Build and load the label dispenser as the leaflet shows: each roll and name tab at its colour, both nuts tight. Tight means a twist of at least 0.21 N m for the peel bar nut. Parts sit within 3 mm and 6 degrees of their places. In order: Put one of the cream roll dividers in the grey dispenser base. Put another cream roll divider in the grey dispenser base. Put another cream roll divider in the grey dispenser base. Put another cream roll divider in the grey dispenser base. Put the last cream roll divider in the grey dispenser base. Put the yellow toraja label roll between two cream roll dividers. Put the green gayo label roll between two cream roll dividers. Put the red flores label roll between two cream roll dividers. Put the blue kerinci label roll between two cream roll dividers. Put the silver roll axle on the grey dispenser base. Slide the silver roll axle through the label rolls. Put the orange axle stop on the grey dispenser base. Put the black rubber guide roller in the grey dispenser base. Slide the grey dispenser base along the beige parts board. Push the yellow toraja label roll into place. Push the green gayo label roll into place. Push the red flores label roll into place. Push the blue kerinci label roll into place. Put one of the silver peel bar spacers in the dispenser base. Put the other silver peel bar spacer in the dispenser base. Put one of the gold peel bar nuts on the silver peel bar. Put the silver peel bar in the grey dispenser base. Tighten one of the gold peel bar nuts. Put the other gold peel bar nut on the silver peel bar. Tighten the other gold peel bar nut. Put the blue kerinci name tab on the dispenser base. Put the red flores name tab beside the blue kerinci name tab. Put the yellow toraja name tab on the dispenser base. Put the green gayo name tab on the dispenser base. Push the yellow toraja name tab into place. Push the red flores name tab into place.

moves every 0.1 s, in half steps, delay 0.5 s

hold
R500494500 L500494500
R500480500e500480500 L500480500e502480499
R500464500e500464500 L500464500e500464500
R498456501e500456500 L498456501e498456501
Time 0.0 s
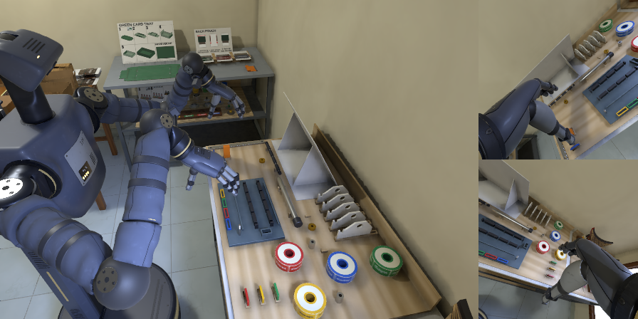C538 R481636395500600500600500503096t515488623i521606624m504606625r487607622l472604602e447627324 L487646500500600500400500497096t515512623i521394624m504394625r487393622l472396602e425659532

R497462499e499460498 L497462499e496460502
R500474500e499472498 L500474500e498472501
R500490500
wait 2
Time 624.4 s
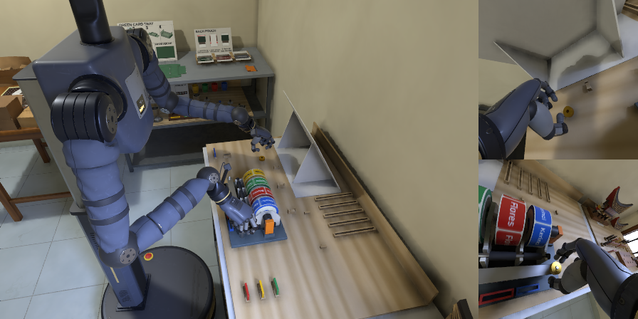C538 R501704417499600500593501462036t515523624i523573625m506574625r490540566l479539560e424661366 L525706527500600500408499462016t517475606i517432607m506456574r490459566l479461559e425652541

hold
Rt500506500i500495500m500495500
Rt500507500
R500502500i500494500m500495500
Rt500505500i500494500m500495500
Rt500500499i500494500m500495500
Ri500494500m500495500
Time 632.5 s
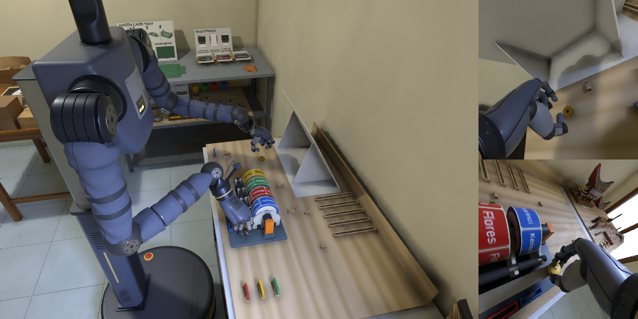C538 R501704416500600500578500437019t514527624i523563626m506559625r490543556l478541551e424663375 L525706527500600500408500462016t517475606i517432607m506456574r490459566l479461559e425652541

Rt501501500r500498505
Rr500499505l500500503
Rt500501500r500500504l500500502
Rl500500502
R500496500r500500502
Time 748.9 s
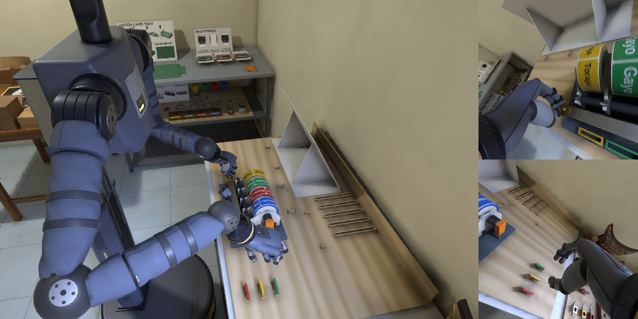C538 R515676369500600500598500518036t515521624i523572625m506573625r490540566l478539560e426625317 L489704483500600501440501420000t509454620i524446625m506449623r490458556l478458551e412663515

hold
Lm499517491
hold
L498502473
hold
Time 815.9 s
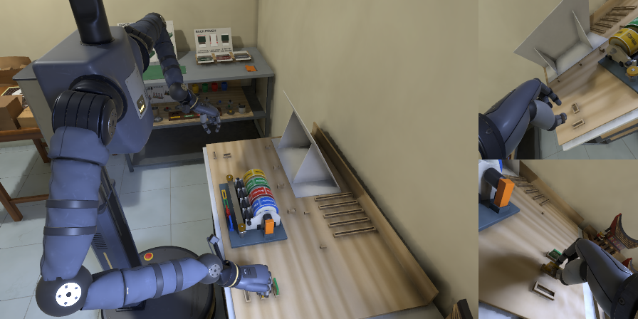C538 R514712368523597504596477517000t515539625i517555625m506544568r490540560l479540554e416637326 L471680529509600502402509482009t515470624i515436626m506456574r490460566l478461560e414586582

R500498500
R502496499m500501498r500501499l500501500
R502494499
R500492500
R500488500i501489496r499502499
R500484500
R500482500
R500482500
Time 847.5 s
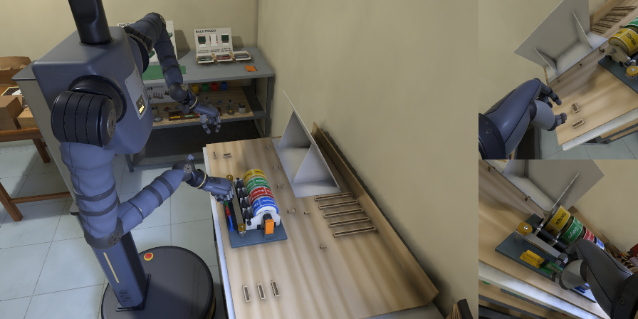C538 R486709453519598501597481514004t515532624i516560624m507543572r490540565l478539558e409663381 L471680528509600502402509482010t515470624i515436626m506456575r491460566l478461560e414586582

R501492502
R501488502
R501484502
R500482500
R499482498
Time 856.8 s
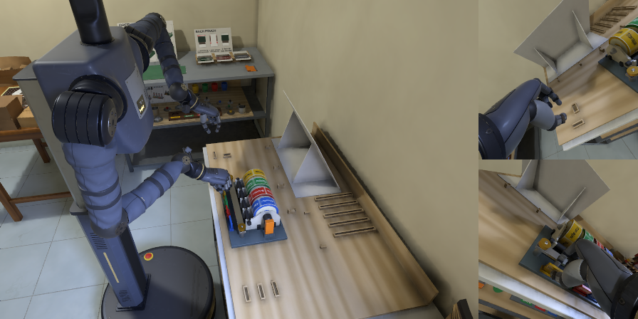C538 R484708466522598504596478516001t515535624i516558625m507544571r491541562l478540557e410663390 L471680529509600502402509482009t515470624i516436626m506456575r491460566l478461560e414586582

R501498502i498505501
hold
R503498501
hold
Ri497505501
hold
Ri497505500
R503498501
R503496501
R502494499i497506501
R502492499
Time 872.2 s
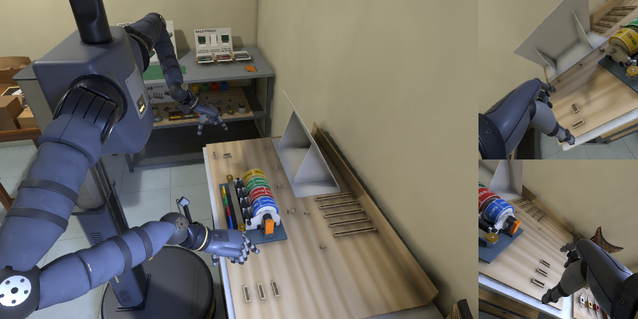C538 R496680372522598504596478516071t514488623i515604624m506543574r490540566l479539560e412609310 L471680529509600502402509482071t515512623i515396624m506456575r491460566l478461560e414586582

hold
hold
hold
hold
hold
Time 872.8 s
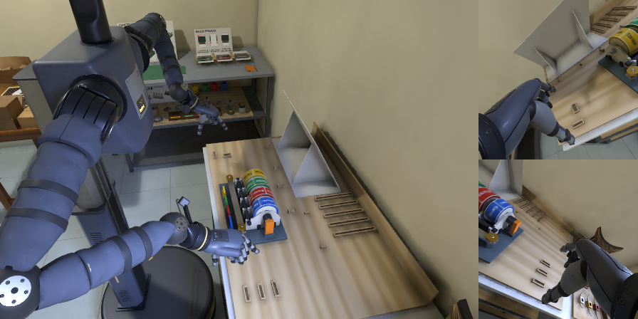C538 R496680372522598504596478516071t514488623i515604624m506543574r490540566l479539560e412609310 L471680529509600502402509482071t515512623i515396624m506456575r491460566l478461560e414586582

hold
hold
hold
hold
hold
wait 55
done
